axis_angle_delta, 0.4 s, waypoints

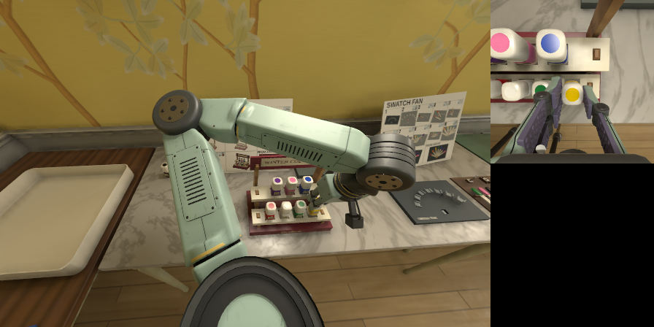R 508 -185 132, 30 4 -95, 15 -99 1, 28. Base. Camera 236 7 547, 70 6 -71, 9 -100 0

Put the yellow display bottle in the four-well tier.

position: 0.1 0.0 -0.9; rotation: -0.73 -0.07 0.68 0.7; gripper: 0.0
